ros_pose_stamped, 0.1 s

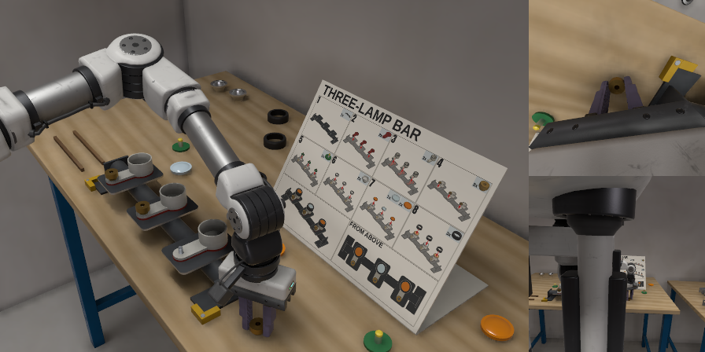R 597 -290 17, -1 0 -100, -49 87 0, 26. Base. Camera 233 -810 711, 50 68 -54, 80 -59 -1
pose: {position: {x: 0.5970, y: -0.2895, z: 0.0167}, orientation: {x: 0.252, y: -0.968, z: 0.000, w: 0.004}}
gripper: {position: 0.0264}
base: {forward: 0.0000, left: 0.0000, turn_left: 0.000}

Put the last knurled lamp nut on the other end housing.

pose: {position: {x: 0.5970, y: -0.2895, z: 0.0367}, orientation: {x: 0.252, y: -0.968, z: 0.000, w: 0.005}}
gripper: {position: 0.0005}
base: {forward: -0.0001, left: -0.0001, turn_left: 0.000}
